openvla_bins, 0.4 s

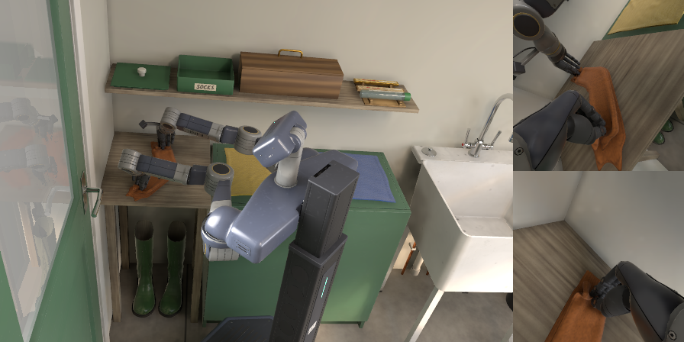R -395 -107 2133, -12 78 62, -29 -62 72, 0, tips 13 38 124, 22 48 125, 4 49 125, -12 47 122, -28 49 110. L -422 55 1913, -23 73 65, -26 59 -76, 0, tips 13 -37 125, 18 -49 125, 4 -49 126, -12 -47 122, -28 -49 109. Base. Camera 2098, 12 -79 -60

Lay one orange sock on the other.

125 123 134 128 128 128 1 127 121 130 128 136 131 127 134 130 127 134 129 127 132 129 124 131 123 128 128 128 0 128 135 131 129 122 131 127 122 130 127 122 129 126 123 130 128 128 128
